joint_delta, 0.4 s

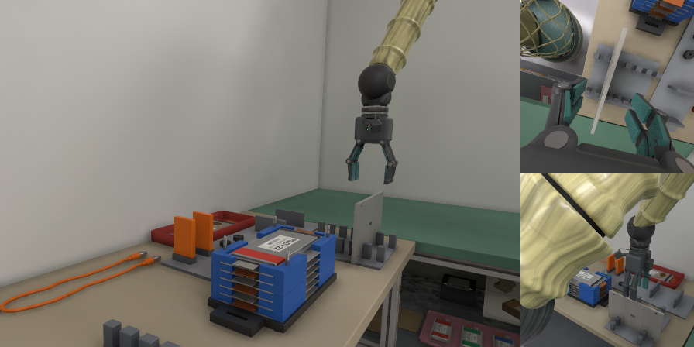R joints 142 35 10 128 -71 -36 -21, 564 -306 1020, -1 0 -100, 96 -29 -1, 75. Torso joints 773. Base. Camera 596 612 1130, 27 -96 -13, -96 -27 3

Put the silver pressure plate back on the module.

R494497499498496506503500 B500500500
